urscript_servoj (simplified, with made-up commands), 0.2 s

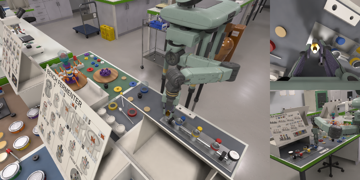R joints -90 97 76 116 77 99 128, 590 221 75, 0 0 -100, -40 91 0, 24. Torso joints 581. Base. Camera 1098 486 729, -52 -54 -66, -71 70 -2
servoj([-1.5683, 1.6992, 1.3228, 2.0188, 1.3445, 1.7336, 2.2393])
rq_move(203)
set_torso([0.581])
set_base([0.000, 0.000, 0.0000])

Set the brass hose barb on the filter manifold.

servoj([-1.5687, 1.6967, 1.3261, 2.0202, 1.3475, 1.7315, 2.2394])
rq_move(173)
